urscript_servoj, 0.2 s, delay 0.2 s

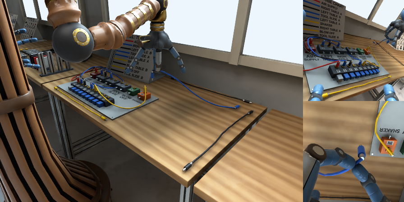R joints -67 -26 66 121 25 -108 -38, 444 -357 199, 0 0 -100, 64 77 0, 0, tips 0 -10 164, 131 0 170, 0 10 164, -121 0 174. L joints 13 -56 33 98 126 -90 33, 122 296 245, 84 -55 1, -19 -26 95, 195, tips 0 110 179, 110 0 179, 0 -109 179, -109 0 179. Torso joints 623. Camera -220 -1006 505, 63 64 -44, 72 -70 0
servoj([-1.1737, -0.4570, 1.1493, 2.1104, 0.4400, -1.8804, -0.6714]) # right
rq_move(255) # right
set_thumb([0.000, -0.010, 0.164]) # right
set_index([0.131, 0.000, 0.170]) # right
set_middle([0.000, 0.010, 0.164]) # right
set_ring([-0.121, 0.000, 0.174]) # right
servoj([0.2274, -0.9722, 0.5754, 1.7067, 2.1962, -1.5667, 0.5845]) # left
rq_move(0) # left
set_thumb([0.000, 0.110, 0.179]) # left
set_index([0.110, 0.000, 0.179]) # left
set_middle([0.000, -0.109, 0.179]) # left
set_ring([-0.109, 0.000, 0.179]) # left
set_torso([0.623])

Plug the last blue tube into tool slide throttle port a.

servoj([-1.3013, -0.3003, 1.2141, 2.0661, 0.3022, -1.9380, -0.5277]) # right
set_thumb([0.000, -0.004, 0.160]) # right
set_index([0.132, 0.000, 0.169]) # right
set_middle([0.000, 0.002, 0.158]) # right
servoj([0.2280, -0.9741, 0.5757, 1.7109, 2.1970, -1.5663, 0.5865]) # left
set_middle([0.000, -0.110, 0.179]) # left
set_ring([-0.110, 0.000, 0.179]) # left
set_torso([0.621])
